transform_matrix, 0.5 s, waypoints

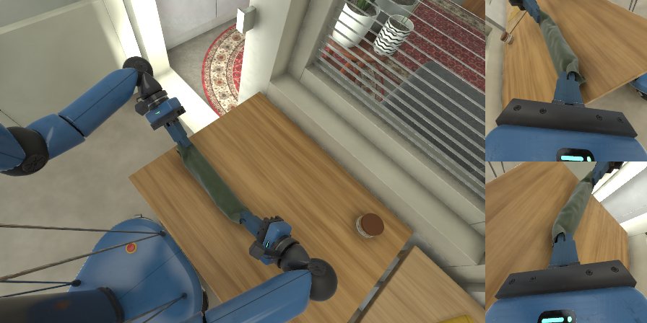R 439 -136 52, 0 84 -54, 64 42 65, 2. L 440 140 52, 0 -84 -55, -64 42 -64, 2. Base. Camera 293 -200 679, 35 27 -90, 76 -65 9
right matrix: -0.768 0.640 0.002 0.439 0.348 0.415 0.841 -0.136 0.537 0.647 -0.542 0.052; gripper: 0.002
left matrix: -0.765 -0.644 -0.002 0.440 -0.351 0.420 -0.837 0.140 0.540 -0.640 -0.547 0.052; gripper: 0.002
base: 0.000 0.000 0.000

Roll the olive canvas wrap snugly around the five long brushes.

right matrix: -0.767 0.641 0.002 0.426 0.349 0.415 0.840 -0.135 0.538 0.646 -0.542 0.050; gripper: 0.000
left matrix: -0.764 -0.645 -0.002 0.427 -0.352 0.419 -0.837 0.140 0.541 -0.639 -0.548 0.050; gripper: 0.003
